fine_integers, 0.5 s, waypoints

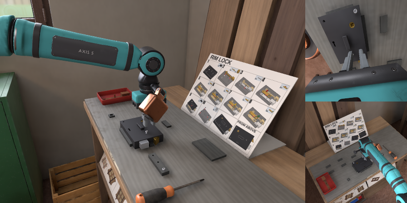R 731 -66 86, 0 1 -100, 100 3 0, 19. Camera 464 -708 478, 37 84 -41, 92 -40 0
73110,-6614,8579,-21796,-22513,-89,1901

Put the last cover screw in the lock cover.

70740,-20176,7827,-21842,-22567,1,2201
